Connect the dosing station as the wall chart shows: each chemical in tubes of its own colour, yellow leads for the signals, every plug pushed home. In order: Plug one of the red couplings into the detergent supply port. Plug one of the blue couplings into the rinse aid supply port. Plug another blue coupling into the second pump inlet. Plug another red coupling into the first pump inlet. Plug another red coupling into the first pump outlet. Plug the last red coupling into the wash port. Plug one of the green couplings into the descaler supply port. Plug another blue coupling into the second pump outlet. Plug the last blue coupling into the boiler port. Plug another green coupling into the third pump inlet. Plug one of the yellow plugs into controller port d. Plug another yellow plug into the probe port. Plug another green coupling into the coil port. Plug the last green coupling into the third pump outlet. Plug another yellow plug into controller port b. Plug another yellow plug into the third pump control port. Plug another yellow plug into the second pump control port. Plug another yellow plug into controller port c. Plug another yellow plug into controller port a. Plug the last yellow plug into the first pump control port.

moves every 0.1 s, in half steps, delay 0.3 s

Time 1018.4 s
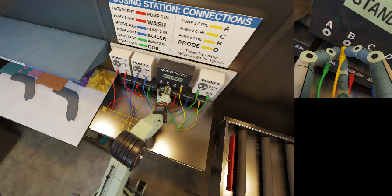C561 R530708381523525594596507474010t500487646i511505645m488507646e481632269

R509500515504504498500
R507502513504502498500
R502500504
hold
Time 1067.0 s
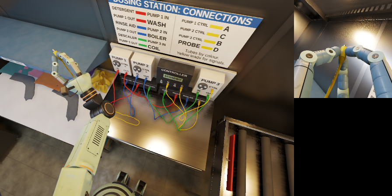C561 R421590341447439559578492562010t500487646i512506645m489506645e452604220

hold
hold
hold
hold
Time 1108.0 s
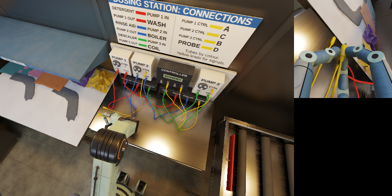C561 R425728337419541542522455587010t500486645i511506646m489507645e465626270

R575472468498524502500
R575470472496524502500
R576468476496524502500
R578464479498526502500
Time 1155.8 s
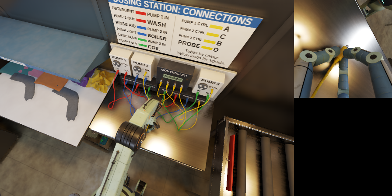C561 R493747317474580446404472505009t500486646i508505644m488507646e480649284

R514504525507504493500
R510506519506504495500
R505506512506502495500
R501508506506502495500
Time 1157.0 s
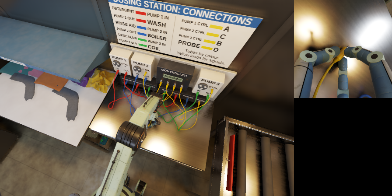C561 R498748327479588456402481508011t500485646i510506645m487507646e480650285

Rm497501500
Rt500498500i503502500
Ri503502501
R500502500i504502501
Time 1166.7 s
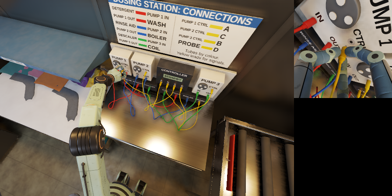C561 R454690408532550580587450496009t500487645i511506645m489506646e444630276

R500498500
hold
hold
hold
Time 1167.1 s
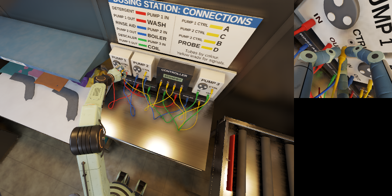C561 R454690408533551580587452495009t500487645i511506645m489506646e444630277

hold
Rt500503499i499500500m505496498
R500500500502500498500
R502502504508502497500
R501502506514504495500
R503504506519504494500
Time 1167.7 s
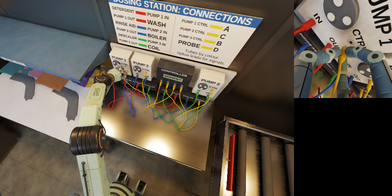C561 R454690408533551580587452495009t500487645i511506645m489506646e444630277

R503504506519504494500
R503504506519504494500
R502504504515502493500
R500500504508502497500
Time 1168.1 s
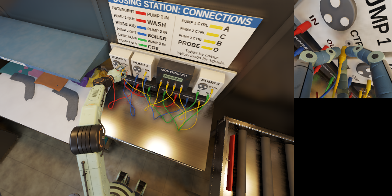C561 R454690410536542583585449488010t500487645i512506646m489506646e443631278

hold
hold
R502500498
R502498498
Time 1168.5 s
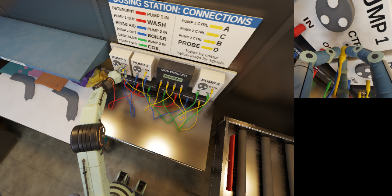C561 R455691411539532586583448481010t500487645i512506646m489506646e442633279

R502498500
R502500504
R502500504
R502500504
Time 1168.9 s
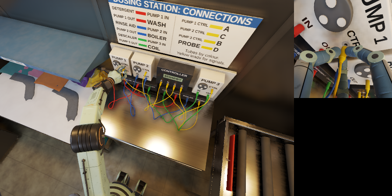C561 R455690411540531586583448481010t500487645i512506646m489506646e442633279

R502500504
R501500506
hold
R502500504i498499499m505496497
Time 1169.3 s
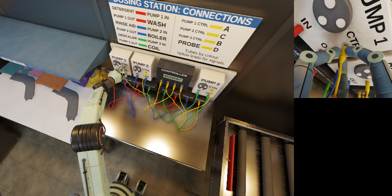C561 R455690411540532586583448481010t500487645i512506646m489506646e443633280

Rt500504498i497498498m506496496
R502502502i493496497m507497497
Rt500507497i490494495m511495494
Rt500517491i479488485m522488485
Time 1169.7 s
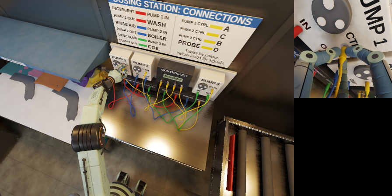C561 R455690412540532586583448481009t500487645i511506646m489505646e443634280

Rt500526483i468482472m532482471
hold
Rt500523485i471483476m530483475
hold
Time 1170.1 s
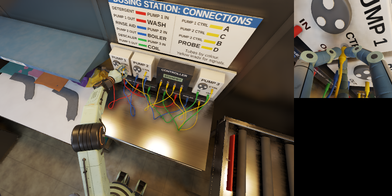C561 R455690412540531586583448481007t500489645i510505645m490505645e443634280

hold
R500502502
R502502504t500525483i468482472m532482471
R503502508t500527481i467481469m533481468
R503502510
R505502512m533481469
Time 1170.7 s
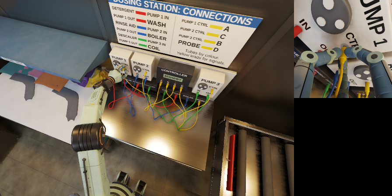C561 R455690412540531586583448481006t500489645i510506645m491505645e443634280

R507502517
R508502519
R508504521
R510504521
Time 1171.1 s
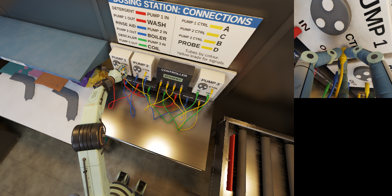C561 R455690413540531586583448481005t500490644i509506644m490505645e443635281

R510504523
hold
hold
R509504517504498498500
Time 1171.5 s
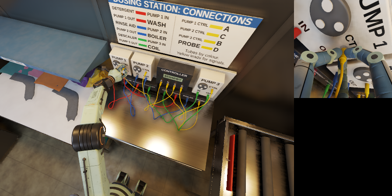C561 R455690413540532586583448481005t500490644i509506644m490504645e443635281

R505504510510496497500
R505506506514494495500
R506506503518492496500
R504506502518492496500
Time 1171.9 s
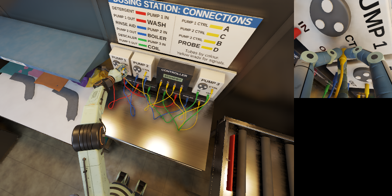C561 R455690413539530587583448481005t500490644i508506644m490504645e443635281

R502504504516494495500
R502504504514494495500
R502502504510496497500
R500500504506498499500
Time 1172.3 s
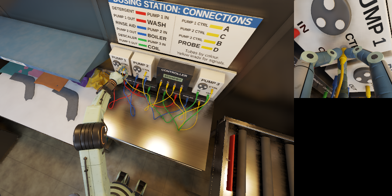C561 R456691413535518592582447479005t500490644i509506644m490504645e444635281

R500500504
hold
hold
hold
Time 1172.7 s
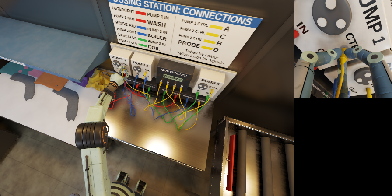C561 R456691413533511594582447477005t500490644i509507644m490504645e444636283

hold
hold
R499500506
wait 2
R501500510
R503498512
R503498514
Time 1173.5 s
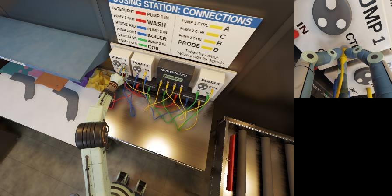C561 R456691413533510594582447477005t500490644i509507644m490504645e444637283

R503500516
R504500518
R505500516
R505500516
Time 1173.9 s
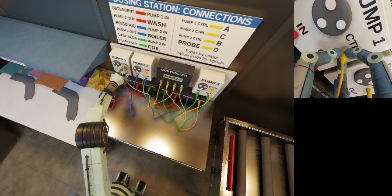C561 R456691414533510594582447477005t500490644i508507644m490504645e444637283

hold
R505500516
hold
hold
R503500512t500521487i474482478m530485477
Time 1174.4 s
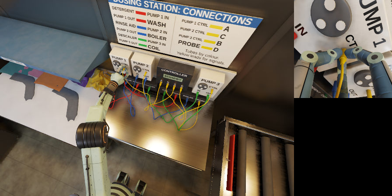C561 R456691414533510594582447477005t500490644i508507644m489504644e444638284

R501500506t500516491i480486485m523489484
R500500504t500510496i486490492m517493491
R500500502t500507497i490492494m513495493
R500500500t500505498i492494496m510496495
R498500500t500504498i494494496m509497496
Rt500503498i495495497m507498497
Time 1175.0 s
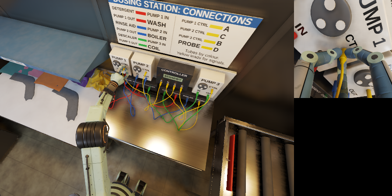C561 R456691414533510594582447477006t500489645i509507644m489504645e444637283

Rt500502499i497496498m505499498
Rt500501500i498497499m504500499
hold
Rt500501500i498497499
R498496500t500499500i500499499m501501499
R498490496t500494500i505501500m497503500
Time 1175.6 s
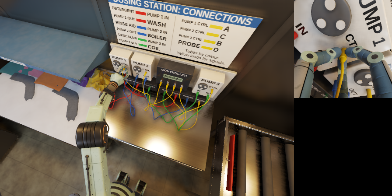C561 R456691414533510594582447477009t500488646i510507646m488505646e444637283

R497482494t500491501i508503501m494505501
R495474490m495505500
R494466481m496504500
R492460473m498501500
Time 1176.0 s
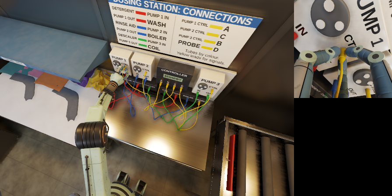C561 R455690413533510594582447477015t500484646i513507646m485507647e444636282

R489454461
R488452449
R489456441
R493464439
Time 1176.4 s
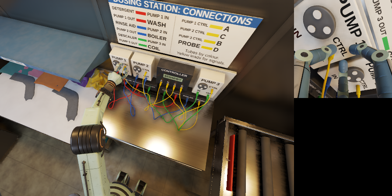C561 R454682408533510594582447477027t500479647i518510647m481511647e444631277

R497480462
hold
hold
hold
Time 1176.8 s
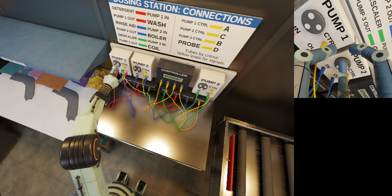C561 R452673396533510594582447477027t500479647i518510647m481511647e444621266

R498488474t500495500i505503500m496503500
R499478446t500483500i515509500m486508500
R500474432t500472500i525514500m476514500
R502478432t500465500i531518500m469518500
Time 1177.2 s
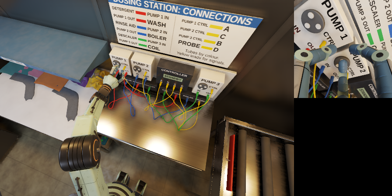C561 R452673395533510594582447477027t500478647i518510647m481511647e444620265

R504482434t500469499i528516499m472516499
R504484432
R506486430
R506486432
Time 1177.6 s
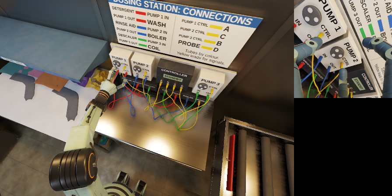C561 R452668381533510594582447477090t500445648i546526648m455526648e446613253

R507488442
R508492455
R507496468
R504498478
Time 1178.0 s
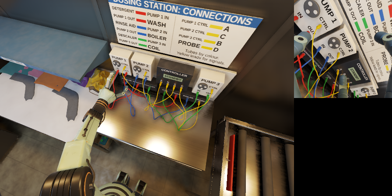C561 R453665366533510594582447477119t500432646i558533646m442533646e448608240

R501498488
hold
hold
hold
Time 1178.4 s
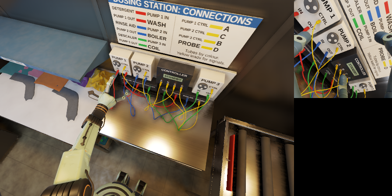C561 R454664359533510594582447477119t500432646i558534646m442534646e450606232

hold
hold
hold
hold
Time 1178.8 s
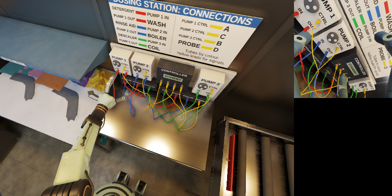C561 R454664359533510594582447477119t500432646i558534646m442534646e450605232

hold
hold
hold
hold
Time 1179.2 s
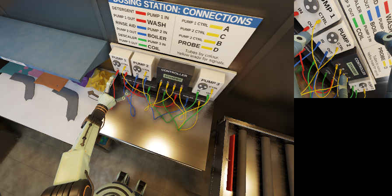C561 R454664359533510594582447477119t500432646i558534646m442534646e450605232

done
